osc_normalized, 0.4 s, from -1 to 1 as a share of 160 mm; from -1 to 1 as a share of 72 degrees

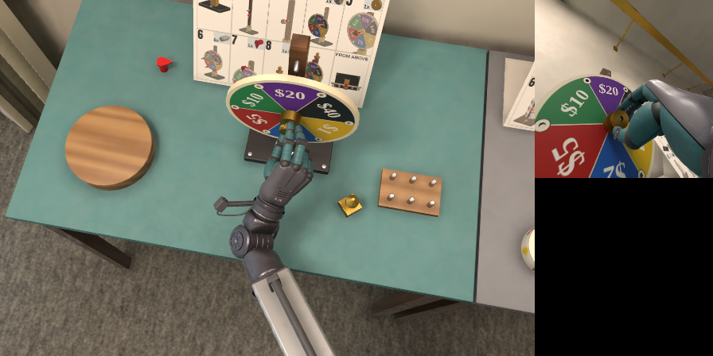R 811 114 229, 96 -27 0, -13 -45 88, 25, tips 13 26 122, 24 67 123, 7 66 122, -8 29 66, -17 31 57. Base. Camera 422 194 1131, 32 -3 -95, -11 -99 0

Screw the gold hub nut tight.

[0.002, 0.000, 0.000, 0.636, -0.185, 0.005, 0.77, 0.010, 0.000, -0.003, 0.000, 0.000, 0.000, 0.000, 0.000, 0.000, 0.000, 0.002, -0.008, 0.002, 0.002, -0.007, 0.000, 0.000, 0.000]
